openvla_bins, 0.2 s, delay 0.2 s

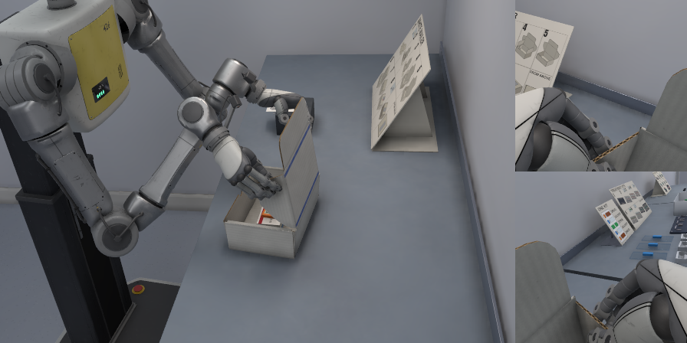R 34 29 1360, 76 52 38, 5 55 -83, 0, tips 19 50 132, 25 66 136, 6 62 134, -12 56 130. L 115 -96 1549, 39 91 -14, -88 32 -35, 0, tips 17 -43 133, 26 -57 136, 7 -56 135, -11 -59 130. Base. Camera 988, -8 -83 -56

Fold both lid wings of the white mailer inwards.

128 128 128 128 128 128 0 127 128 128 128 128 128 128 128 128 128 128 128 129 124 134 129 132 130 0 127 137 131 130 122 130 128 124 130 128 127 128 128 128 128
